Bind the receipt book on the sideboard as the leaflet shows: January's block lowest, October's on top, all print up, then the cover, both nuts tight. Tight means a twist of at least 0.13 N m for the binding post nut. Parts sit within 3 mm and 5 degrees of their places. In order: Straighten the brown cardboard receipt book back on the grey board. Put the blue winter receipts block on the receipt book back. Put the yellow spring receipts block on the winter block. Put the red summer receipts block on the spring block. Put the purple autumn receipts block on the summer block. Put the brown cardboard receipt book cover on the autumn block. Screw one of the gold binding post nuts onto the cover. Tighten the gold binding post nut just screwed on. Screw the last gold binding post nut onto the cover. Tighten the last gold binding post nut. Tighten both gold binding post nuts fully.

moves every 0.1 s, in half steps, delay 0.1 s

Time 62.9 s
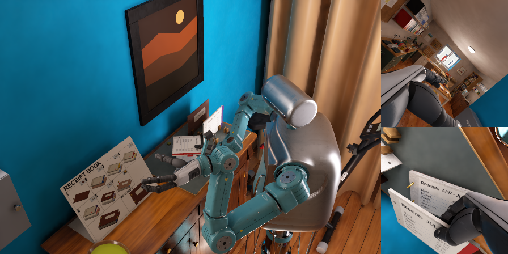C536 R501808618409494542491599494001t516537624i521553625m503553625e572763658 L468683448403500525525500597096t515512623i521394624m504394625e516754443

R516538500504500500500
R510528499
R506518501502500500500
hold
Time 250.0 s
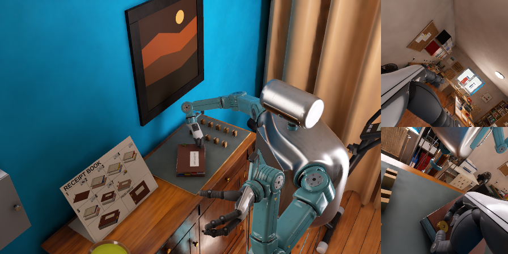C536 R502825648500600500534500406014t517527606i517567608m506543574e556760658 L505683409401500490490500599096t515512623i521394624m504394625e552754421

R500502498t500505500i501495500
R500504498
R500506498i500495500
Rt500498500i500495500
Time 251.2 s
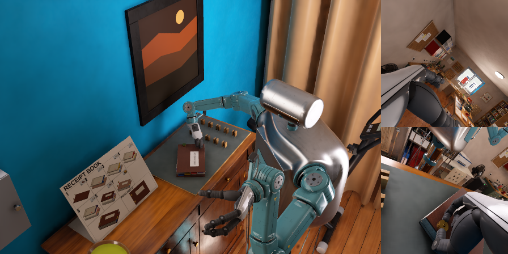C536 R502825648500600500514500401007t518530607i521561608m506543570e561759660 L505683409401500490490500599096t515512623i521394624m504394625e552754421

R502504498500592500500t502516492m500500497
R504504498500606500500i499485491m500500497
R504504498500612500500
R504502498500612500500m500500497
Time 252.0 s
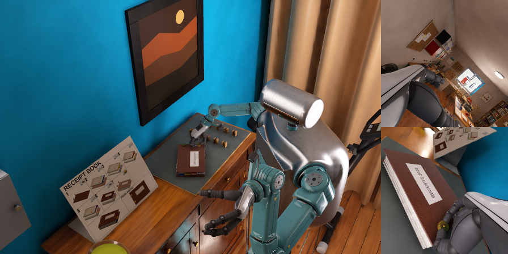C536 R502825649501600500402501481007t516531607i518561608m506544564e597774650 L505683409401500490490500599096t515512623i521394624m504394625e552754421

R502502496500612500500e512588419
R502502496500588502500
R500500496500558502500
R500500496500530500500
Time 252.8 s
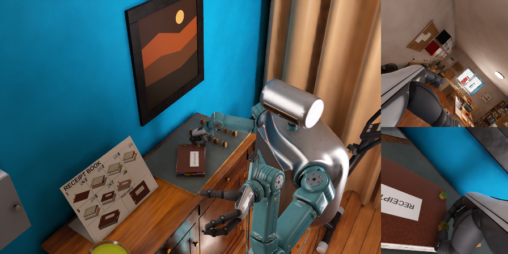C536 R503825649500600500413500549007t514531607i518561609m506544563e596790635 L505683409401500490490500599096t515512623i521394624m504394625e552754421

R500502496500536500500
R499500494500530500500
R499500494500518498500
hold
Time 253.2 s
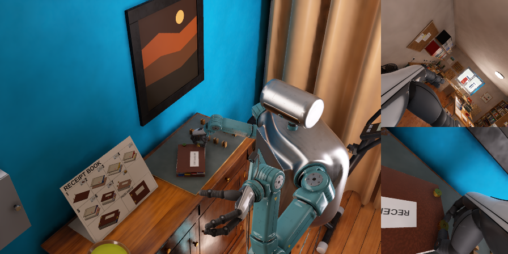C536 R503826649500600500425500566007t515531607i518561608m506545563e593794631 L505683409401500490490500599096t515512623i521394624m504394625e552754421

R496500496498502500500
hold
R496500496500502500500
hold
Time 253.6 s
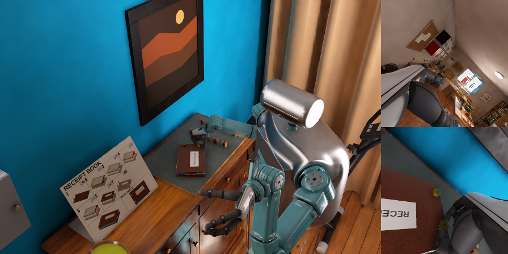C536 R503825649500600500425500566007t516531607i518561609m506545563e593795631 L505683409401500490490500599096t515512623i521394624m504394625e552754421

hold
R498500496500514500500
R498500496500530500500
R498500496498534500500
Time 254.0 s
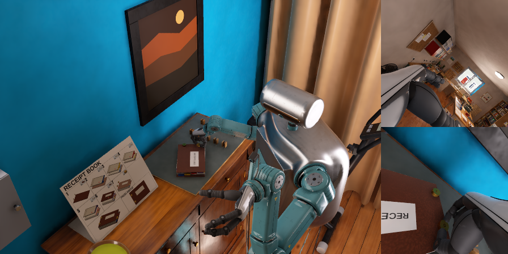C536 R503825649500600500432500574007t517531607i518561609m506545563e591796628 L505683409401500490490500599096t515512623i521394624m504394625e552754421

R498500496498530500500
R498500496500520500500
hold
hold
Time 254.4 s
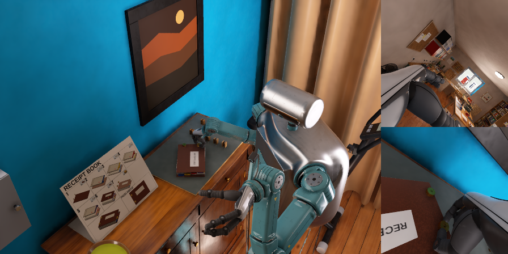C536 R503825649500600500444500583007t517531607i518561609m506545563e587799625 L505683409401500490490500599096t515512623i521394624m504394625e552754421

R500502496500516500500
R500500496500530500500
R498500496498534500500e470512483
R498500496498530498500
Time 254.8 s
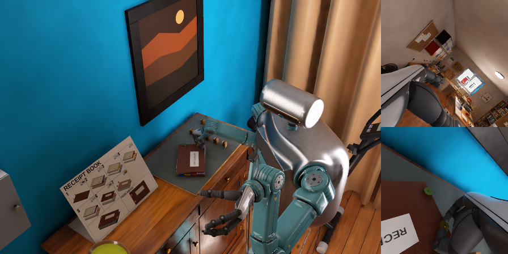C536 R503825649499600500458500591007t517531607i518562609m506545563e584801622 L505683409401500490490500599096t515512623i521394624m504394625e552754421

R498500496500520498500
R500502496500508500500t505515492
hold
hold
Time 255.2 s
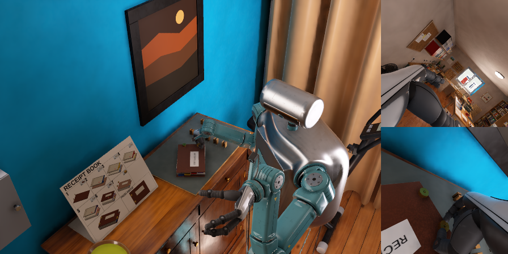C536 R503825649499600500465499594007t517531607i518562609m506545563e582801621 L505683409401500490490500599096t515512623i521394624m504394625e552754421

R500500500500500500500
hold
hold
hold
Rt504513495i503486492
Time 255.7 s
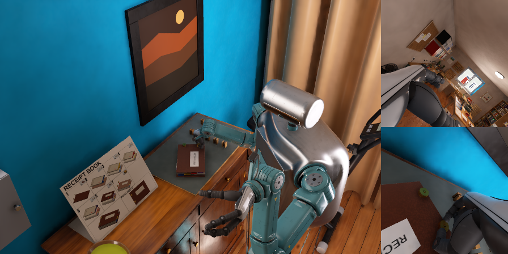C536 R503825649499600501464499593007t518531607i518561609m506545563e582801621 L505683409401500490490500599096t515512623i521394624m504394625e552754421

Rt501506498i501494497
Rt499500500i499500500
Rt499499500i498502500
Rt499498500i499502500
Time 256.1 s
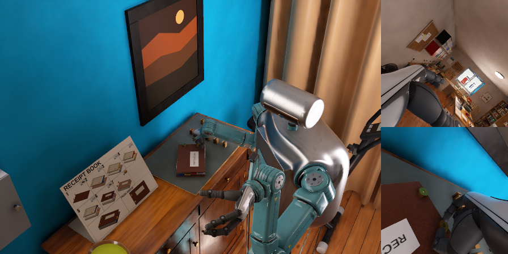C536 R503825649499600500465499594008t518531607i519562609m506545563e582801621 L505683409401500490490500599096t515512623i521394624m504394625e552754421

Rt500497500i500503500
Rt500495500i499505500m500500501
Rt499496500i498506499m500499505
Rt499499500m500499506
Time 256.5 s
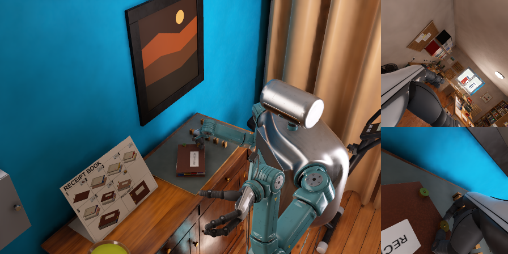C536 R503825649499600500465499594014t518527607i518566609m506545563e582801621 L505683409401500490490500599096t515512623i521394624m504394625e552754421

Ri499502499m500500506
Ri500499499m500500506
Ri500498500m500499505
Rm500499504
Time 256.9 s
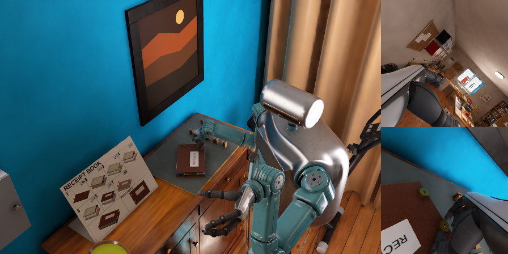C536 R503825649499600500465499594015t517526607i517569608m506544571e582801621 L505683409401500490490500599096t515512623i521394624m504394625e552754421

hold
hold
R500500498500496500500
R498502498498494500500
R498500498498490500500
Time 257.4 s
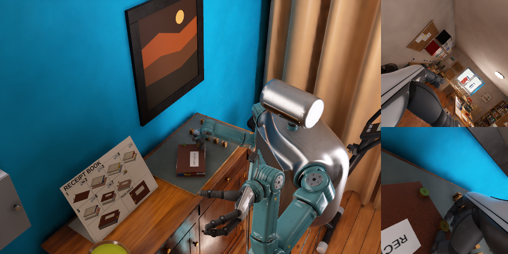C536 R503826649500600500463500593014t517527607i517567608m506543574e582801622 L505683409401500490490500599096t515512623i521394624m504394625e552754421

R500500500500486500500
R502498500500486500500
R500494500500486500500
R500488500500486500500
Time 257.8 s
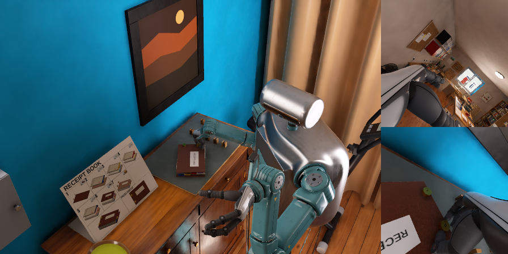C536 R503825648500600500455500589014t517527607i517567608m506543574e584800623 L505683409401500490490500599096t515512623i521394624m504394625e552754421

R498484500500484500500
R484484500500476500500
R468488501500468500500
R454494501500462500500
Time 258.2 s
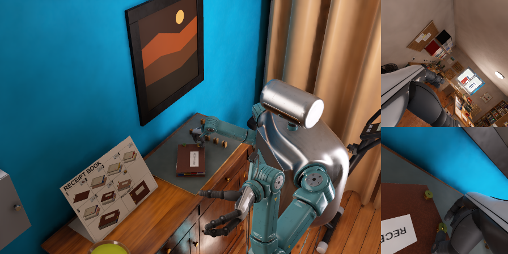C536 R501822648500600500442500581014t517527607i517567608m506543574e584798628 L505683409401500490490500599096t515512623i521394624m504394625e552754421

R445498502500458500500
R443500502500456500500
R446500500500458500500
R452502501500464502500
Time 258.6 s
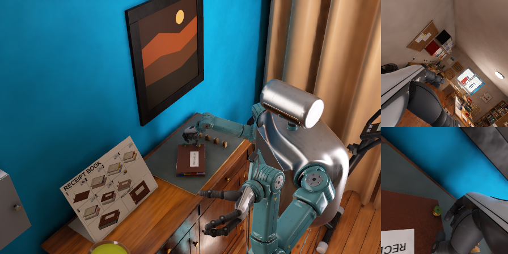C536 R490822649501600500420500560014t517527607i517567608m506543574e578794635 L505683409401500490490500599096t515512623i521394624m504394625e552754421

R460502500500472502500
R478502500500484502500
R492500499
R500500500500498500500
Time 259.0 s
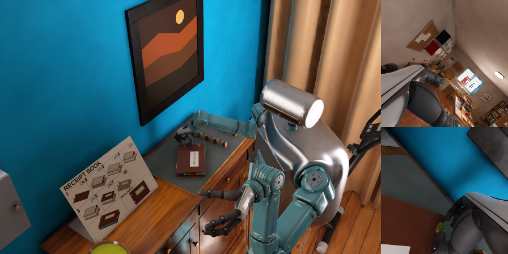C536 R483822649500600500411500545014t517527607i517567608m506543574e575792637 L505683409401500490490500599096t515512623i521394624m504394625e552754421

hold
hold
R500502504
R501506506
